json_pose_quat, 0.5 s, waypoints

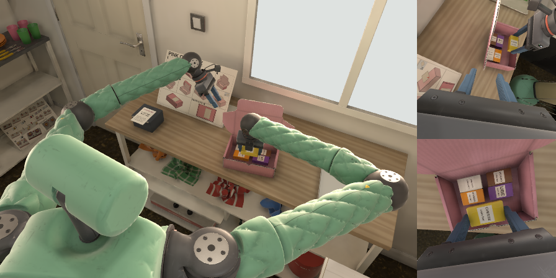R 737 -353 109, 25 -4 -97, -16 -99 0, 74. L 897 -193 242, -16 -53 -83, -98 19 7, 45. Base. Camera -230 -282 1136, 70 8 -71, 10 -99 -1
{"right": {"position": [0.737, -0.353, 0.109], "rotation": [0.011, 0.988, -0.081, 0.130], "gripper": 0.074}, "left": {"position": [0.897, -0.193, 0.242], "rotation": [0.244, 0.616, -0.732, 0.160], "gripper": 0.045}, "base": [0.000, 0.000, 0.000]}

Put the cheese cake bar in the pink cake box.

{"right": {"position": [0.744, -0.312, 0.108], "rotation": [0.012, 0.987, -0.093, 0.129], "gripper": 0.068}, "left": {"position": [0.896, -0.194, 0.242]}}
